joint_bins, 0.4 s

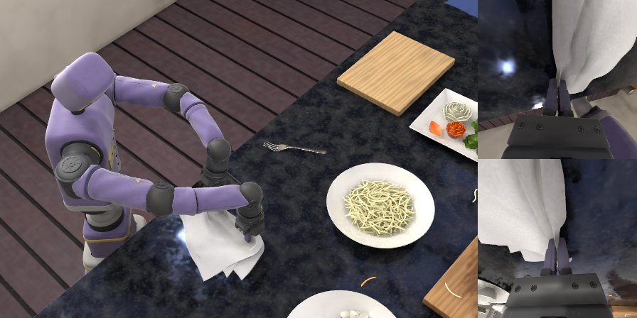R joints 99 29 -117 50 -71 78 -111, 466 -227 32, -6 -4 -100, 78 63 -7, 3. L joints 88 -1 -94 63 104 -80 11, 358 -89 32, -23 -19 -96, -74 -60 30, 3. Torso joints 396. Camera 503 -1168 1440, -3 66 -75, 100 -3 -6

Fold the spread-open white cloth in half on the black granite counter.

118 115 134 100 132 123 116 8 126 125 127 110 124 125 113 0 128
